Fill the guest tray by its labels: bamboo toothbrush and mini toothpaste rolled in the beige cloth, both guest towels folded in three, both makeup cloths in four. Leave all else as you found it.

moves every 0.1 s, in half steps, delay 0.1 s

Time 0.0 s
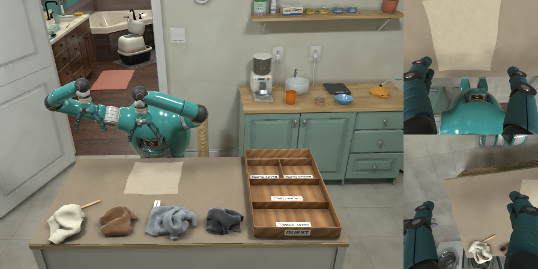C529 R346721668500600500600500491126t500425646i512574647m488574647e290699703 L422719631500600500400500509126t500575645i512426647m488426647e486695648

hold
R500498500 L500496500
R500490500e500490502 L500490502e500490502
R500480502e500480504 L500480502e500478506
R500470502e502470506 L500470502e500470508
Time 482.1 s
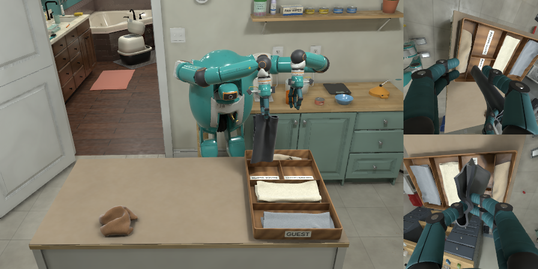C529 R566696634506596472503528596000t500489647i512505647m488504646e494661673 L606695663497596474514474404039t500529646i512472647m488472647e652667732

R504510503
R500500502
hold
hold
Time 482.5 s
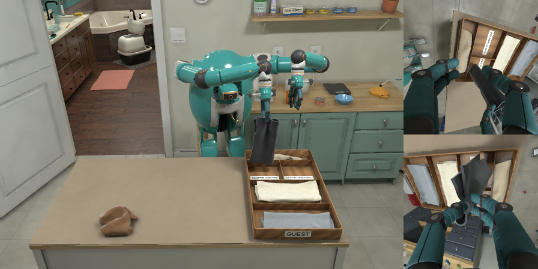C529 R566697635506596472503528596000t500489647i512505647m488504646e494661673 L606695663497596474514474404039t500529646i512472647m488472647e652667732

hold
hold
R500500500
hold
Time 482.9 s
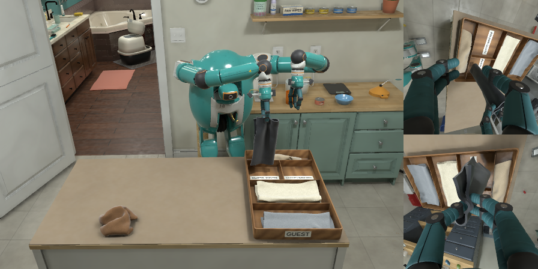C529 R566697634506596472503528596000t500489647i512505647m488504646e494661673 L606695663497596474514474404039t500529646i512472647m488472647e652667732

hold
hold
hold
hold
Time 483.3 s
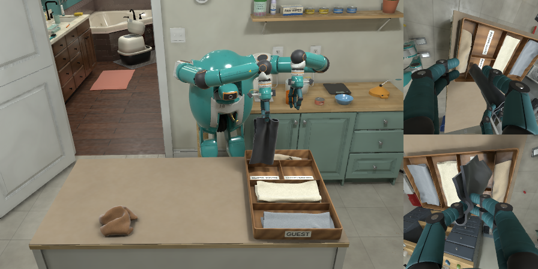C529 R566697634506596472503528596000t500489647i512505647m488504646e494661673 L606695663497596474514474404039t500529646i512472647m488472647e652667732

hold
hold
hold
hold
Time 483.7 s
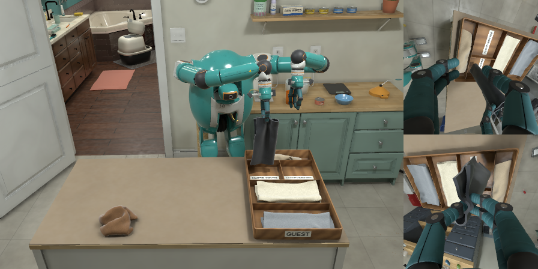C529 R566697634506596472503528596000t500489647i512505647m488504646e494661673 L606695663497596474514474404039t500529646i512472647m488472647e652667732

hold
hold
hold
hold
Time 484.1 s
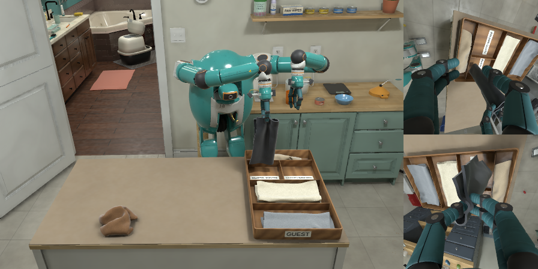C529 R566697634506596472503528596000t500489647i512505647m488504646e494661673 L606695663497596474514474404039t500529646i512472647m488472647e652667732

hold
hold
hold
hold
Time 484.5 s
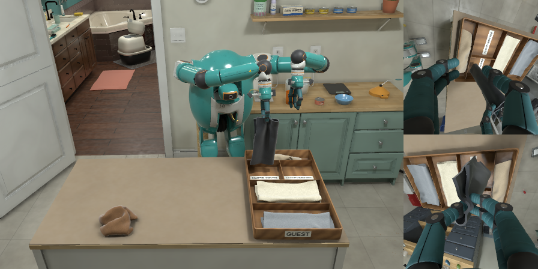C529 R566697634506596472503528596000t500489647i512505647m488504646e494661673 L606695663497596474514474404039t500529646i512472647m488472647e652667732

R504506501502506500500
R509512504502512500500
R513524506502516500500
R514536503502518500500
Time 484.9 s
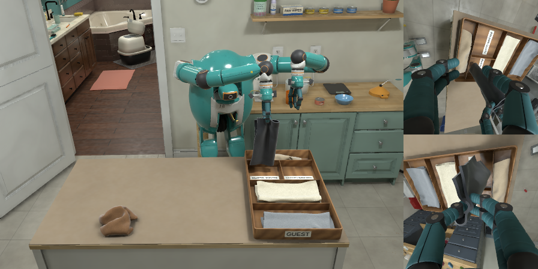C529 R567699635504596473508527596000t500489647i512505647m488504646e496662674 L606695663497596474514474404039t500529646i512472647m488472647e652667732

R507552471502508500500
R501556439498498500500
R497544438496494499500
R497526459496492499500
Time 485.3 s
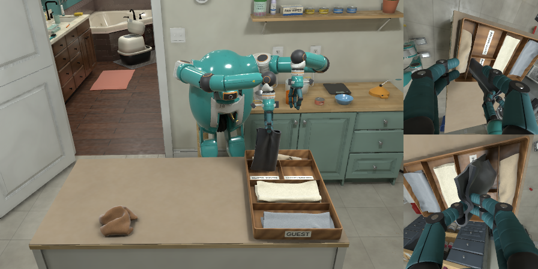C529 R568710627503596473513526596000t500490647i512505647m488504646e500667675 L606695663497596474514474404039t500529646i512472647m488472647e652667732

R500510480498494500500
hold
hold
hold
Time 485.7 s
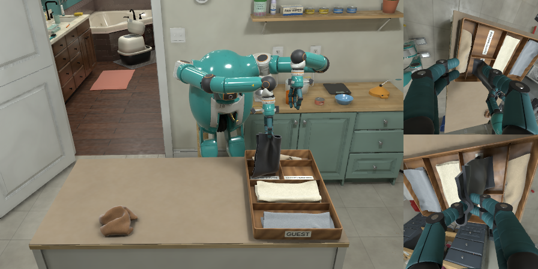C529 R568712623504596472509527596000t500489647i512505647m488504646e502668676 L606695663497596474514474404039t500529646i512472647m488472647e652667732

hold
hold
hold
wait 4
R503482519502504500500
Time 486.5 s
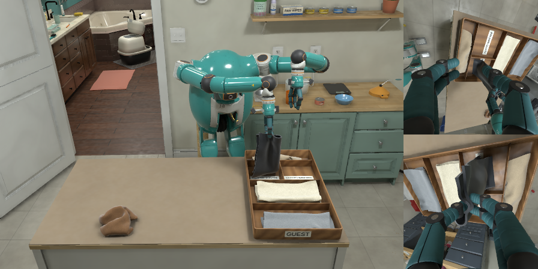C529 R568712623504596472509528596000t500489647i512505647m488504646e502668676 L606695663497596474514474404039t500529646i512472647m488472647e652667732

R505462538504508501500
R507448548504512499500e497466504
R507446552506516499500
R509442548506520501500
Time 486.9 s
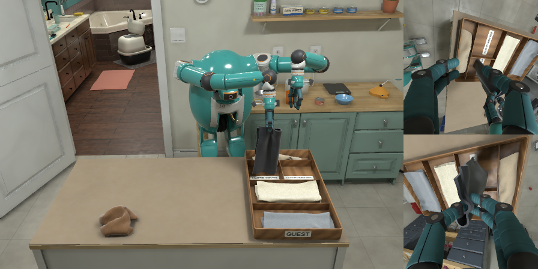C529 R569704631503597474516525595000t500490647i512505647m488504646e501662676 L606695663497596474514474404039t500529646i512472647m488472647e652667732

R513448549508524501500
R514464570510528502500
R513488586510526502500e507488507
R508524558e494500497
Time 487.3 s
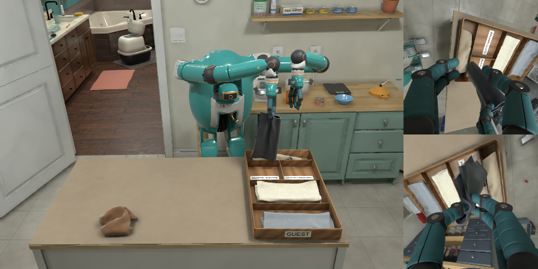C529 R572695643498598479531520593000t500490647i512505647m488504646e505658679 L606695663497596474514474404039t500529646i512472647m488472647e652667732

R501554516500502502500e490518490
R495560481496490501500
R493548460494480501500
R492532456494478501500
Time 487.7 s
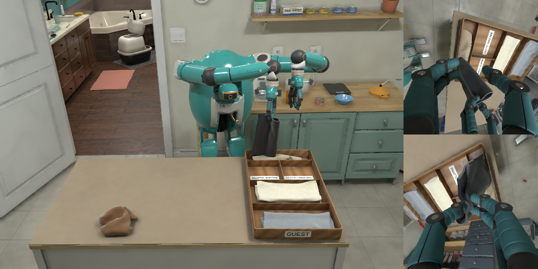C529 R572704649496598479534521592000t500490647i512505647m488504646e503661677 L606695663497596474514474404039t500529646i512472647m488472647e652667732

R491524462494482501500
R493516470494484499500
R496512477496488499500
hold
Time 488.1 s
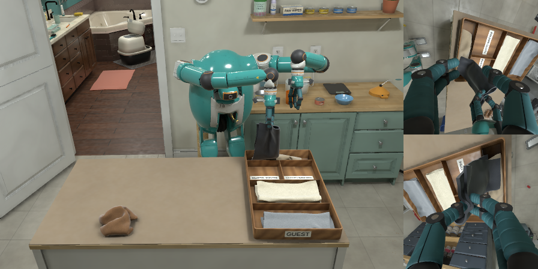C529 R571709640500597475520525595000t500490647i512505647m488504646e500664675 L606695663497596474514474404039t500529646i512472647m488472647e652667732

R501500496498498500500
hold
hold
hold
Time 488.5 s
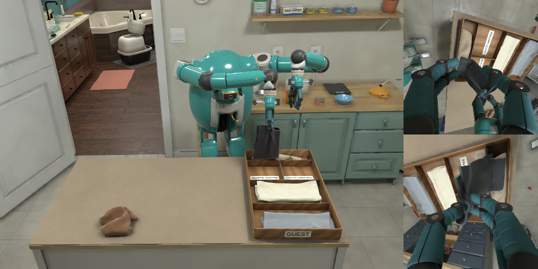C529 R571710638500596473517526595000t500490647i512505647m488504646e500665675 L606695663497596474514474404039t500529646i512472647m488472647e652667732

hold
hold
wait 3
R495510483498494500500
R490520464496486499500
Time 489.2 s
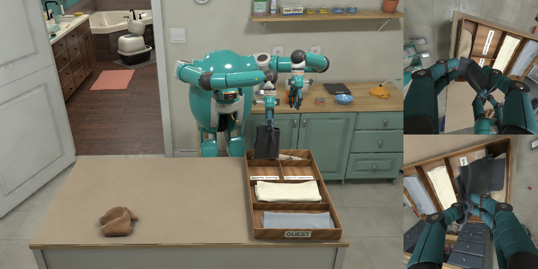C529 R570711637501596473516527595000t500490647i512505647m488504646e499665675 L606695663497596474514474404039t500529646i512472647m488472647e652667732

R487530447494482499500
R487536437492482499500
R490544435490488498500
R492550433490492500500
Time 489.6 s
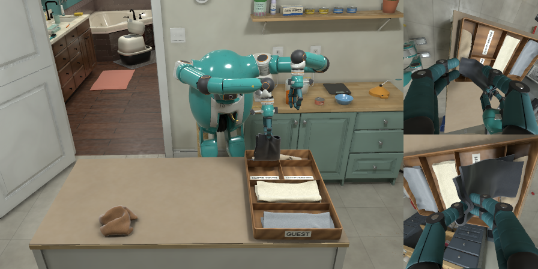C529 R568719624505595468505532595000t500490647i512505647m488504646e497670673 L606695663497596474514474404039t500529646i512472647m488472647e652667732

R495550438490494500500
R495544448490498500500
R496526469
hold
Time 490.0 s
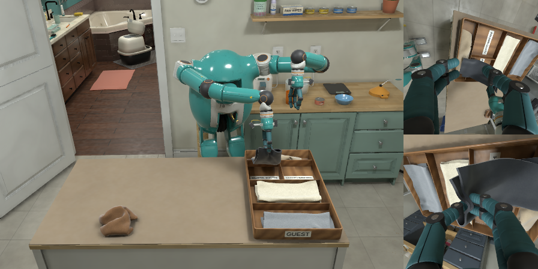C529 R567727613505593463503537593000t500490647i512505647m488504646e500675674 L606695663497596474514474404039t500529646i512472647m488472647e652667732

hold
hold
hold
hold
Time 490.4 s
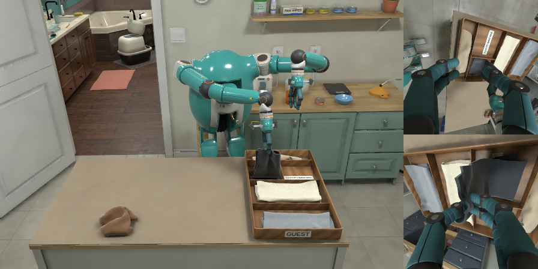C529 R566728613506593463503537593000t500490647i512505647m488504646e500675674 L606695663497596474514474404039t500529646i512472647m488472647e652667732

hold
hold
hold
hold
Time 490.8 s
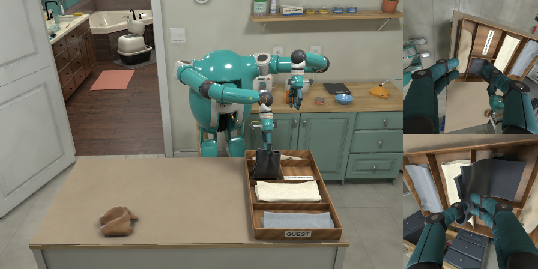C529 R566728613505593462503537593000t500490647i512505647m488504646e500675674 L606695663497596474514474404039t500529646i512472647m488472647e652667732

hold
hold
hold
hold
R501512496
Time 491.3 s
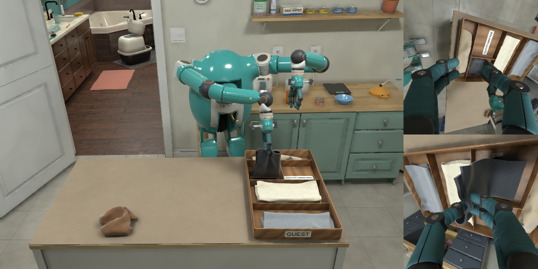C529 R566728613505593462503537593000t500490647i512505647m488504646e500675674 L606695663497596474514474404039t500529646i512472647m488472647e652667732

R501528492
R501540492
R501544496498500500500
R502554521492500501500
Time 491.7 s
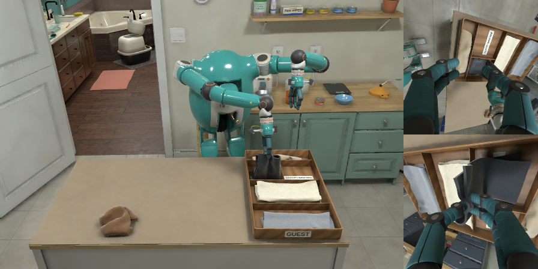C529 R567734611505592462503538593000t500490647i512505647m488504646e502678675 L606695663497596474514474404039t500529646i512472647m488472647e652667732

R505558552488500500500e457526480
R503564572484500501500
R502566578483500503500
R501556569485500503500
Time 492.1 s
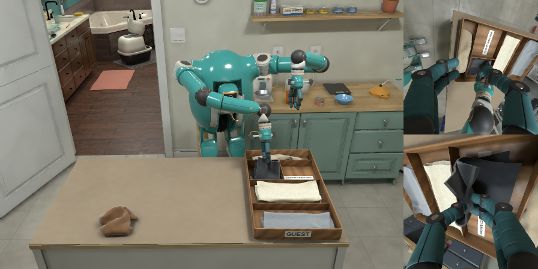C529 R567749625504587452502548588000t500490647i512505647m488504646e494686672 L606695663497596474514474404039t500529646i512472647m488472647e652667732

R503542551489500502500
R502528535492500501500
R502520525
R499512514498500500500
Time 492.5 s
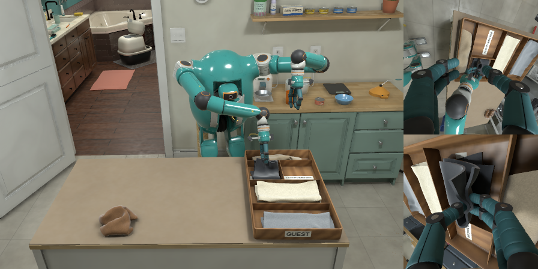C529 R568756633504584446502554584000t500490647i512505647m488503646e493690673 L606695663497596474514474404039t500529646i512472647m488472647e652667732

hold
R500500500
hold
hold
hold
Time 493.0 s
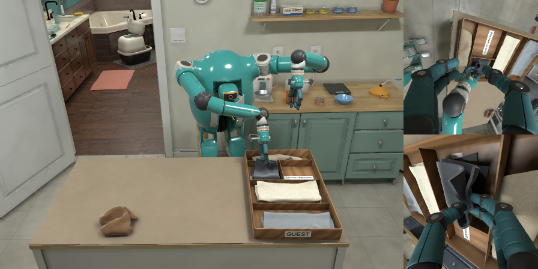C529 R568757634504584446502554584000t500490647i512505647m488503646e493691673 L606695663497596474514474404039t500529646i512472647m488472647e652667732

R502498502492500501500
R501496504484500501500
R501494506480500500500
R501492506482500501500m500483491
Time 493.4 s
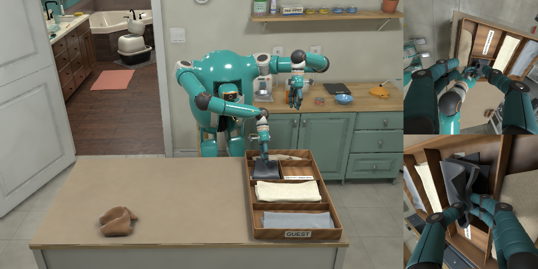C529 R568756635504579439502561579000t500490647i512505647m488503646e493691673 L606695663497596474514474404039t500529646i512472647m488472647e652667732

R501494504488500500500t500521489i500486493m500489495
R500494502494500501500t500509495i500497497m500499498
R500496502t500496499i500508500m500510501
R500496502t500499499i500505500m500506501
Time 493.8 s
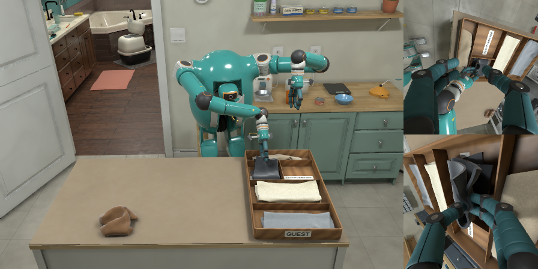C529 R568754635503574433502567574001t500489646i512507646m488506646e494690673 L606695663497596474514474404039t500529646i512472647m488472647e652667732

R500496502t500491499i500513500m500514501
R500494500t500495499i500508500m500508501
R502494502t500490500i500511500m500512500
R501494504t500497500i500503500m500503500
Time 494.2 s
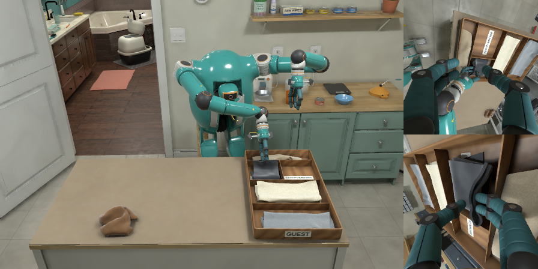C529 R568753636503574433502567574019t500482645i512518646m488518647e494689673 L606695663497596474514474404039t500529646i512472647m488472647e652667732

R500490510t500495500i500504500m500504500
R499486516
R501484518t500498500
R501484518t500498500
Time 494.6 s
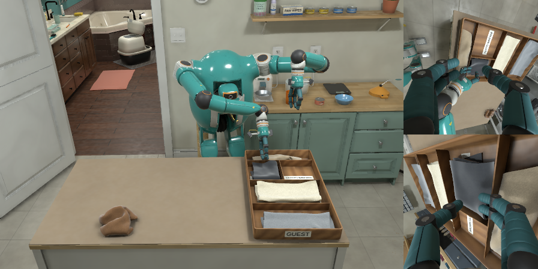C529 R568751638503574433502567574027t500477645i512522647m488521647e494689673 L606695663497596474514474404039t500529646i512472647m488472647e652667732

R501480516i500501500m500501500
R500476510502502500500t500497500i500502500m500503500
R493468505508502499500i500502500e491472494
R486456499514500499500t500496500i500504500m500504500e478466488
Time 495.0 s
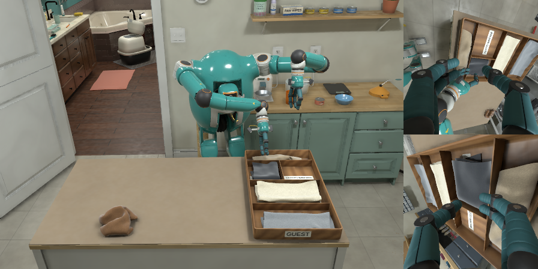C529 R568746641503575434502566575031t500475645i512523647m488523647e494686672 L606695663497596474514474404039t500529646i512472647m488472647e652667732

R478442498520498500500i500504500m500503500
R472440497526500501500t500496500i500504500m500504500
R472434497529500499500t500496500i500504500m500504500
R472438497529500499500t500496500i500504500m500504500
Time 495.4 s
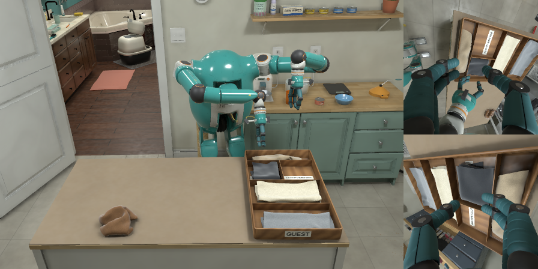C529 R562732641504586450502550586040t500471645i512528647m488528647e485676669 L606695663497596474514474404039t500529646i512472647m488472647e652667732

R476450496524500500500m500503500
R482462497518500499500i500502500
R492480501510500500500
R498494500
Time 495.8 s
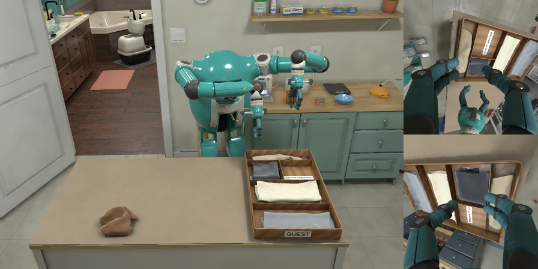C529 R558724641504592462502538592045t500468645i512530647m488530647e481673668 L606695663497596474514474404039t500529646i512472647m488472647e652667732

hold
hold
hold
B500498500
B500496499
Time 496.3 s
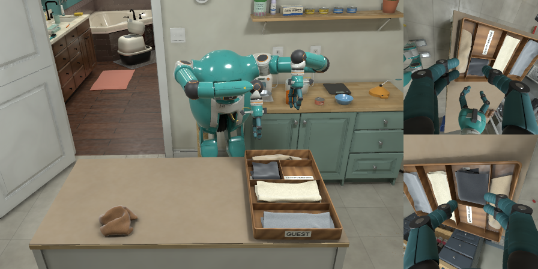C529 R558723641504593462502538593046t500468645i512531647m488531647e481672668 L606695663497596474514474404039t500529646i512472647m488472647e652667732

B500493498
B500489498
B500486498
B499484497
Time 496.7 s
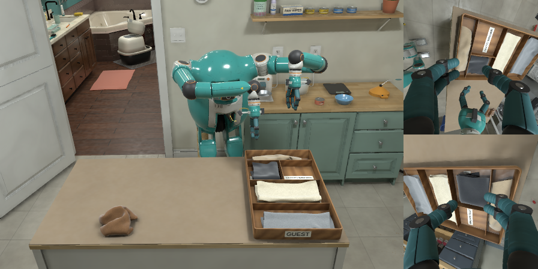C529 R553723640504592462503538593046t500468645i512531647m488531647e476672667 L601695662497596474513474404039t500529646i512472647m488472647e647667730

B499481496
B500478495
R498500500 B500475495
B499473495
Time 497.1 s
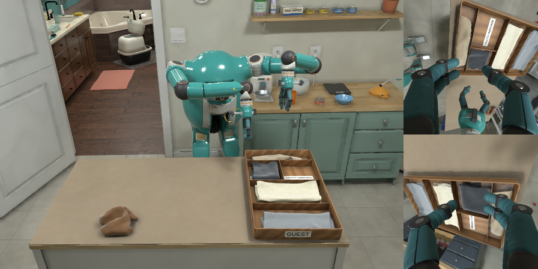C529 R544723639503592462504538593046t500468645i512531647m488531647e469672667 L592695660497596474512474404039t500529646i512472647m488472647e640667728

B499472494
B499470494
B499467494
B500465493
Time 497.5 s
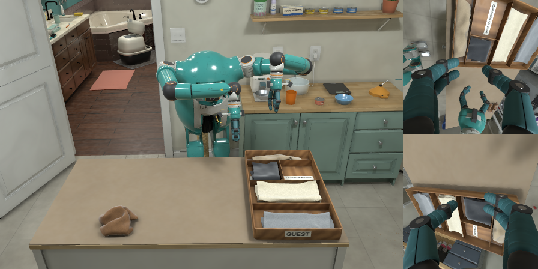C529 R529723636503592462505538592046t500468645i512531647m488531647e454672666 L577695657496596474511474404039t500529646i512472647m488472647e627667724

B500464492
B499464493
B499463493
B499462492
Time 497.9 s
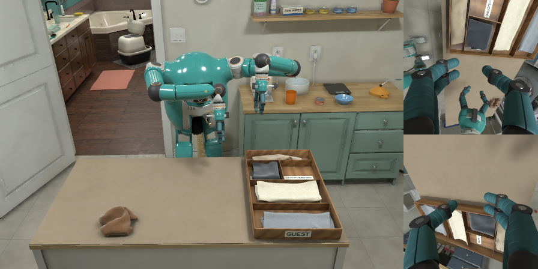C529 R507724633502593462508538592046t500468645i512531647m488531647e432673664 L556695652496596474508474404039t500529646i512472647m488472647e606667718

B499461492
B499461492
B499461492
B499462493
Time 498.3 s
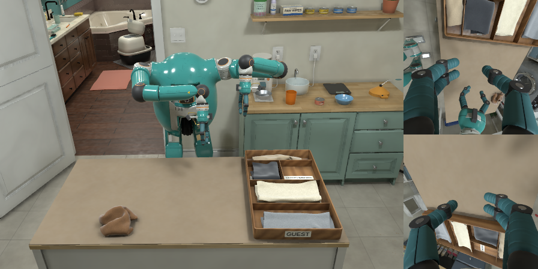C529 R489724631501593462510538592046t500468645i512531647m488531647e417673664 L538695649495596474506474404039t500529646i512472647m488472647e592667714

B499462493
B499463493
B499464493
B499465493
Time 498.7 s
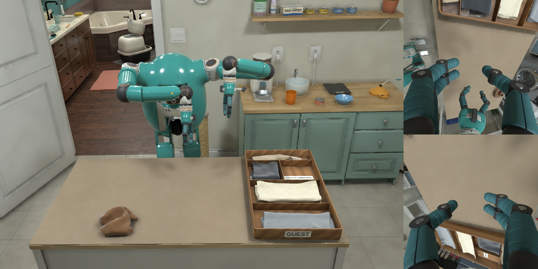C529 R467723629500593462512538592046t500468645i512531647m488531647e394673664 L517695646495596474504474403039t500529646i512472647m488472647e570667709

B499467493
B500468493
B500470494
B499473495
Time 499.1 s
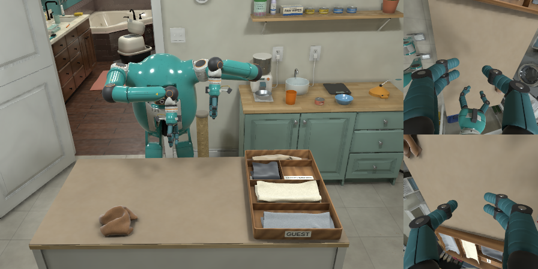C529 R452723628499592462514538592046t500468645i512531647m488531647e381673664 L502695644494596474502474403039t500529646i512472647m488472647e558667707

B499475495
B500477495
B500480496
B500482497
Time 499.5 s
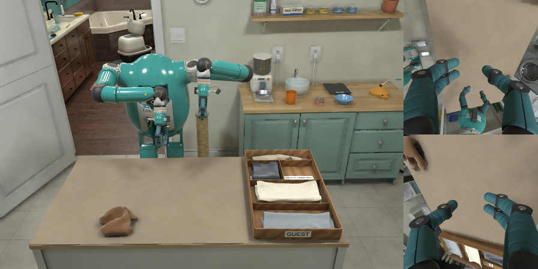C529 R439723627499592462515538591046t500468645i512531647m488531647e368673665 L490695642494596474500474403039t500529646i512472647m488472647e546667704

B499485497
B499488497
B500491498
B500494499
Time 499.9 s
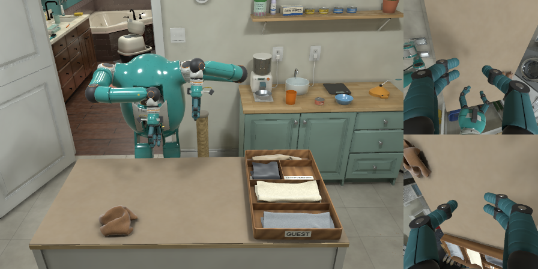C529 R432723627499592462516538591046t500468645i512531647m488531647e360673665 L482695642494596474499474403039t500529646i512472647m488472647e538667703

hold
B500498500
B501494499
B501488498
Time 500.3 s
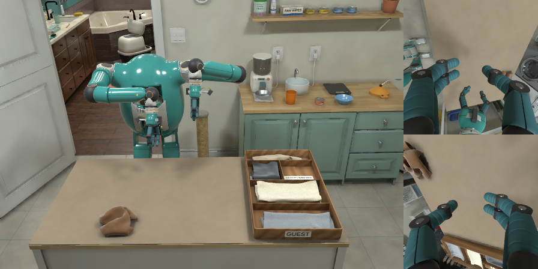C529 R431723627498592462516538591046t500468645i512531647m488531647e359673665 L481695642493596474499474403039t500529646i512472647m488472647e537667703

B502482497
B503477497
B503473497
B503469496
